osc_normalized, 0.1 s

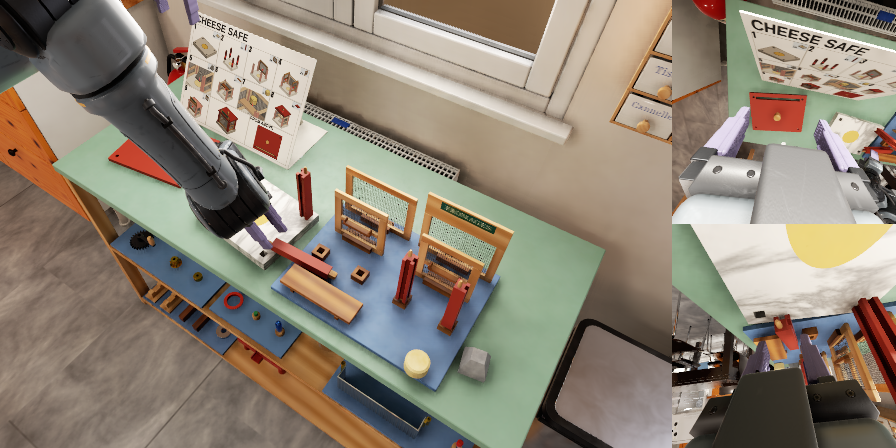R 307 -222 78, 2 -61 -79, 100 2 1, 46. L 587 259 341, 0 0 -100, 0 -100 0, 94. Base. Camera -177 -714 978, 52 34 -79, 55 -84 0

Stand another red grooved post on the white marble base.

[0.001, -0.003, -0.008, -0.012, -0.003, 0.029, 0.03, 0.000, 0.000, 0.000, 0.000, 0.000, 0.000, -1.00, 0.000, 0.000, 0.000]
